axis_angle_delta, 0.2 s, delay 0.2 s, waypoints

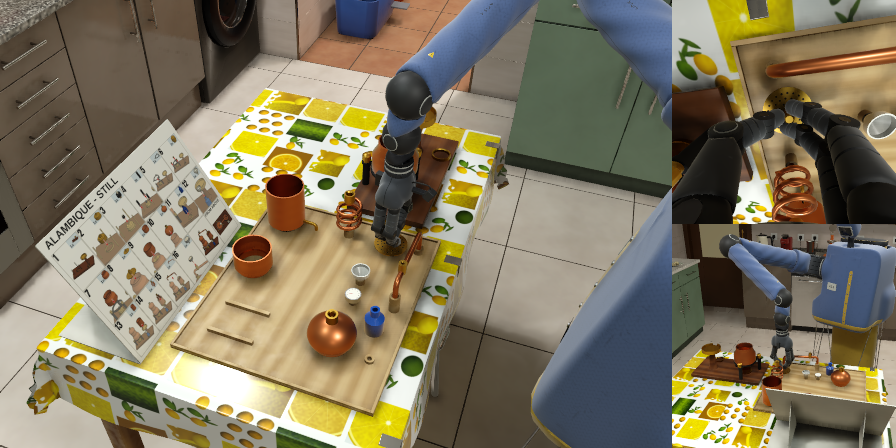R 634 -57 47, 0 0 -100, -22 98 0, 0, tips 0 -10 176, 15 11 178, -15 5 177. Base. Camera -27 792 1046, 52 -53 -67, -71 -71 0

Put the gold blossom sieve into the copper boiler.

position: 0.0 0.0 0.5; rotation: 0.42 0.31 0.85 0.4; gripper: 0.1; thumb: 0.0 0.6 -0.2; index: 0.0 -0.5 -0.2; middle: 0.0 -0.3 -0.1
base: 0.1 0.0 0.0
